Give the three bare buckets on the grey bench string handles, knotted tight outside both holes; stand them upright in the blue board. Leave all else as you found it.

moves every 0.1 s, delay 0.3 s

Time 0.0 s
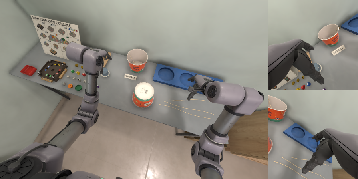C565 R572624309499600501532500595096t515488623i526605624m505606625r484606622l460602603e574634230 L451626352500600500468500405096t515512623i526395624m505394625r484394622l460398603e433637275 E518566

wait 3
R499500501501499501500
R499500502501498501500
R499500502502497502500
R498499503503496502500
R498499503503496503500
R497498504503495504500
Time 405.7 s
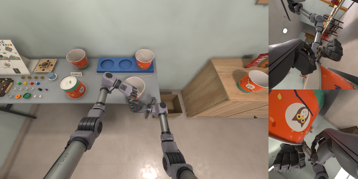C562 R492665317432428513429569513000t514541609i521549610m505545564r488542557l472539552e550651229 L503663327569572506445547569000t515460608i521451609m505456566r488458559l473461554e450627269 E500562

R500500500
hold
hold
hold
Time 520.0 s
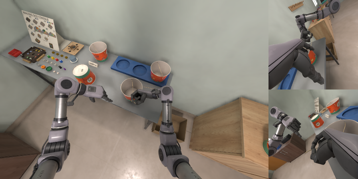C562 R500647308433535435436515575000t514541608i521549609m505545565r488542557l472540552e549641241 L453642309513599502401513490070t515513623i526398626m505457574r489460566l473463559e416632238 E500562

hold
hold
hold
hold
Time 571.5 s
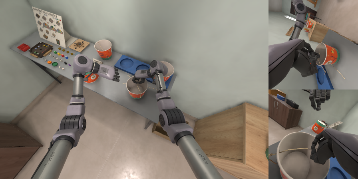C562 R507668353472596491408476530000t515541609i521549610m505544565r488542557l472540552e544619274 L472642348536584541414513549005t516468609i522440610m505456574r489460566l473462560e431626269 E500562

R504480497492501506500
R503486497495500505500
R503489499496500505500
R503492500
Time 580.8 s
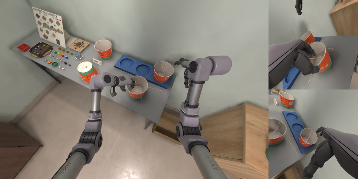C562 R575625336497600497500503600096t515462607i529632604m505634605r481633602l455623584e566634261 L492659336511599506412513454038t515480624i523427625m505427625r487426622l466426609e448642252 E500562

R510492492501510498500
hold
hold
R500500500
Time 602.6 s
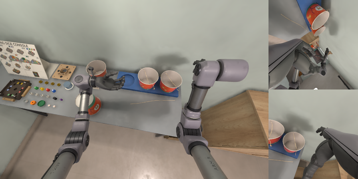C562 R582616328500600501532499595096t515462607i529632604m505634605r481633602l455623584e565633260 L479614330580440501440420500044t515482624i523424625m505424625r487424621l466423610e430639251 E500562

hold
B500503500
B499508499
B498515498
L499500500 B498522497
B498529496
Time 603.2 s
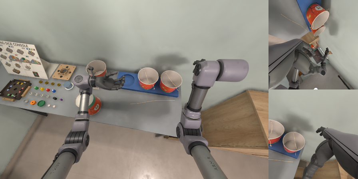C562 R582615328500600501532499595096t515462607i529632604m505634605r481633602l455623584e564633260 L479614330580439501439420500044t515482624i523424625m505424625r487424621l466423610e430639251 E500562

B498535495
B497541495
B497545494
B496551493
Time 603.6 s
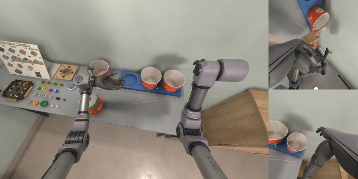C562 R581613331500600500530499595096t515462607i529632604m505634605r481633602l455623584e564631262 L478612331579439502439420499044t515482624i523424625m505424625r487424621l466423610e430637251 E500562

B496555492
B496558492
B496564492
B495566492
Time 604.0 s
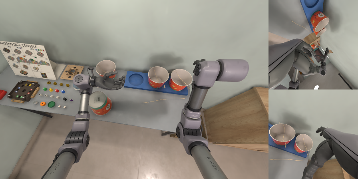C562 R576616329500600501532499595096t515462607i529632604m505634605r481633602l455623584e555633260 L473614331580439501439420500044t515482624i523424625m505424625r487424621l466423610e421639251 E500562

B495570491
B495571490
B495572490
B495573490
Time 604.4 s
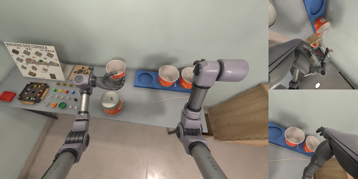C562 R579614325500600501533499595096t515462607i529632604m505634605r481633602l455623584e561631257 L476613329580439500439420501044t515482624i523424625m505424625r487424621l466423610e427638249 E500562

B495575490
B495574490
B495574490
B495572491
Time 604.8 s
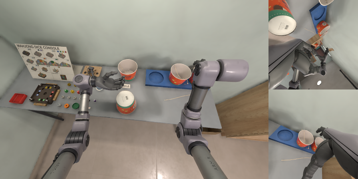C562 R578615324500600501533499594096t515462607i529632604m505634605r481633602l455623584e556632256 L475614328580439500439420501044t515482624i523424625m505424625r487424621l466423610e422639249 E500562

B495572491
B495568491
B495565491
B496562492
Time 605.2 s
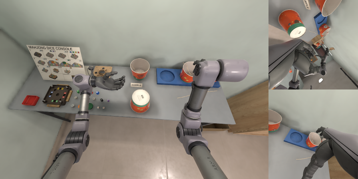C562 R576615328500600501532499595096t515462607i529632604m505634605r481633602l455623584e555632260 L473614332580439500439420501044t515482624i523424625m505424625r487424621l466423610e421639252 E500562

B496559492
B496554493
B496550493
B497545494
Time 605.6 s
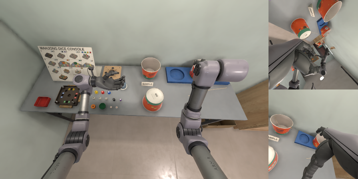C562 R580615328500600500533499594096t515462607i529632604m505634605r481633602l455623584e561632261 L477613332579439500439421501044t515482624i523424625m505424625r487424621l466423610e427638253 E500562

B498539495
B498533496
B498526496
B498521497
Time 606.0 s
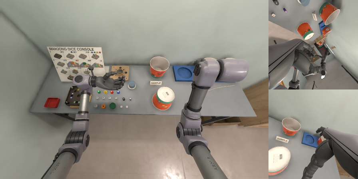C562 R584615329500600500532499595096t515462607i529632604m505634605r481633602l455623584e567632261 L481614332580440500440420500044t515482624i523424625m505424625r487424621l466423610e432639252 E500562

B499515498
B499509499
hold
hold
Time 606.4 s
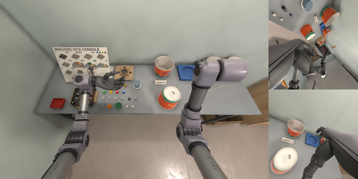C562 R580615329500600500532499595096t515462607i529632604m505634605r481633602l455623584e562632261 L476614331580440500439420500044t515482624i523424625m505424625r487424621l466423610e428639252 E500562

hold
hold
hold
hold
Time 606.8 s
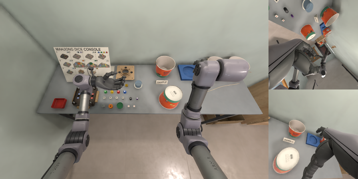C562 R584615329500600500533499595096t515462607i529632604m505634605r481633602l455623584e566632261 L481614332580439500439420501044t515482624i523424625m505424625r487424621l466423610e432639253 E500562

hold
R498505500500499500500t500501500i500497503m500497503r500497503l500500501
R496512500500498500500t500502502i500499501m500499501
R493524501500496500500t500501500i500499501m500499501r500498501
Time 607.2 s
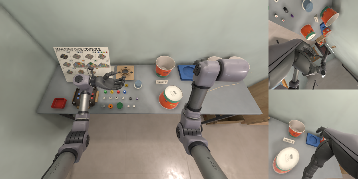C562 R584615329500600500533499595096t515462607i529632604m505634605r481633602l455623584e566632261 L481614333580439500439420501044t515482624i523424625m505424625r487424621l466423610e431639253 E500562

R491533502500495500500i500498502m500498502r500499501
R489539502500494500500i500498502m500498502
R488541502500493500500
R488542501500493500500
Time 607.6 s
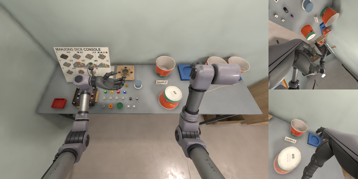C562 R581624330500600500528500596096t515464608i529631606m505632607r481631604l456623585e564637256 L481614332580439500439420501044t515482624i523424625m505424625r487424621l466423610e431639253 E500562

R488542501500493500500
R488540502500493501500
R489536502500494501500
R492527501500496500500
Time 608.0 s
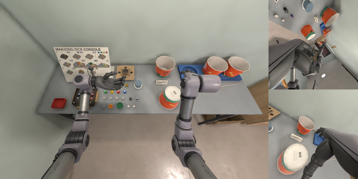C562 R576642330500600500518500598096t515465608i529629608m505630608r481630605l456623585e560644245 L481614332580439500439420501044t515482624i523424625m505424625r487424621l466423610e431639253 E500562

R495517501
R498508501500499500500
R500502500
hold
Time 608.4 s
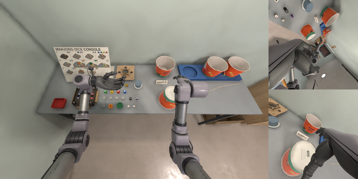C562 R573653331500600500511500599096t515465608i529629608m505630608r481630605l456623585e558647240 L481614332580439500439420501044t515482624i523424625m505424625r487424621l466423610e431639253 E500562

hold
R500500500
hold
R501500500
hold
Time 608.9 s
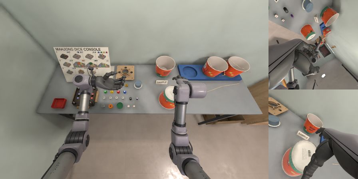C562 R572654331500600500511500599096t515465608i529629608m505630608r481630605l456623585e557647239 L481614333580439500439420501044t515482624i523424625m505424625r487424621l466423610e431639253 E500562

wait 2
R500506501
R500513501500499500500
R500521500
R500525500
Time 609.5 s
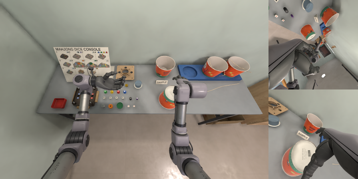C562 R573654331500600500511500599096t515465608i529629608m505630608r481630605l456623585e558647239 L481614333580439500439420501044t515482624i523424625m505424625r487424621l466423610e431639253 E500562

R500523500
R499518500
R500512500
R500508500
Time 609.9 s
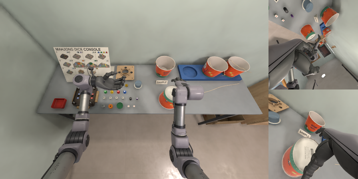C562 R573664331500600499510501600096t515465608i529629608m505630608r481630605l456623585e558649235 L481614332580439500439420501044t515482624i523424625m505424625r487424621l466423610e431639253 E500562

hold
hold
hold
Rt500504502i500497503m500496503r500496503l500498502
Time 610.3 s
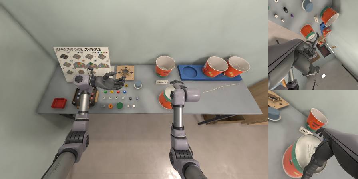C562 R573668331500600499510501600096t515465608i529629608m505630608r481630605l456623585e558649234 L481614333580439500439420501044t515482624i523424625m505424625r487424621l466423610e431639253 E500562

Rt499506506i499493506m500493506r501492506l501495506
Rt500510508i499490508m500490508r501490509l502493508
Rt500512508i499489509m500489509r501489509l502491509
Rt500502502i499489508m500489508r501489508l502490509
Rt500497498i499495504m500499501r501494504l501494505
